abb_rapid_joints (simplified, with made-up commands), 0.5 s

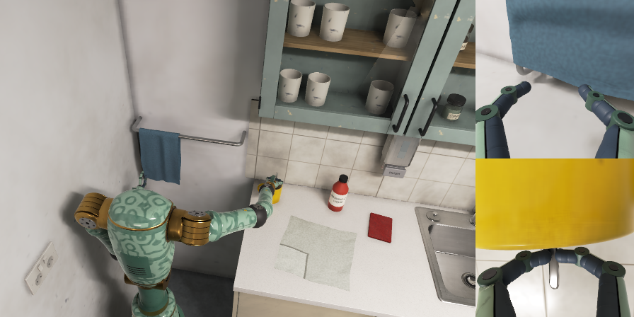R joints 61 46 -76 47 -12 -11 7, 602 -403 113, 92 -19 -34, 20 98 0, 2, tips 0 -8 84, 0 5 85. L joints 8 -8 14 79 -26 35 20, 480 189 124, 89 3 45, 45 0 -89, 40, tips 0 26 96, 0 -25 97. Torso joints 510. Camera -732 -383 1307, 77 9 -64, 16 -99 5
T_ROB_R: MoveAbsJ [60.9,46.0,-76.3,47.1,-12.3,-11.0,6.8], v10, fine, tool0;
T_ROB_R: g_MoveTo 2.2;
T_ROB_R: Set_thumb [0.0,-7.9,84.5];
T_ROB_R: Set_index [0.0,5.2,84.8];
T_ROB_L: MoveAbsJ [8.0,-7.9,14.1,79.2,-25.8,34.9,19.7], v10, fine, tool0;
T_ROB_L: g_MoveTo 40.2;
T_ROB_L: Set_thumb [0.0,25.8,96.3];
T_ROB_L: Set_index [0.0,-25.3,96.5];
Set_torso [510.3];

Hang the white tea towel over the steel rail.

T_ROB_R: MoveAbsJ [61.0,46.1,-76.3,47.1,-12.3,-11.0,6.8], v10, fine, tool0;
T_ROB_R: g_MoveTo 83.2;
T_ROB_R: Set_thumb [0.0,-48.5,96.8];
T_ROB_R: Set_index [0.0,48.3,96.8];
T_ROB_L: g_MoveTo 40.4;
T_ROB_L: Set_index [0.0,-25.5,96.5];
